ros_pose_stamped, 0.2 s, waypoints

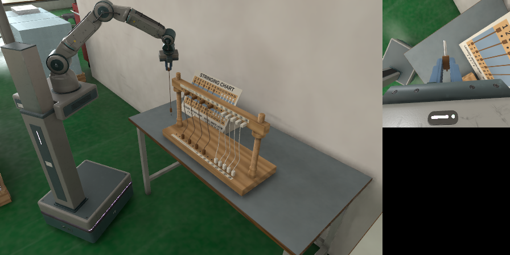R 425 -484 341, 28 20 -94, 57 -82 0, 13. Base. Camera -1025 -1242 977, 77 32 -55, 39 -92 0
pose: {position: {x: 0.4246, y: -0.4845, z: 0.3409}, orientation: {x: -0.940, y: -0.292, z: -0.168, w: 0.053}}
gripper: {position: 0.0130}
base: {forward: 0.0000, left: 0.0000, turn_left: 0.000}

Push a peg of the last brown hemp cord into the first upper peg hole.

pose: {position: {x: 0.4504, y: -0.4690, z: 0.3418}, orientation: {x: -0.935, y: -0.308, z: -0.167, w: 0.056}}
gripper: {position: 0.0000}
base: {forward: -0.0068, left: 0.0001, turn_left: -0.029}
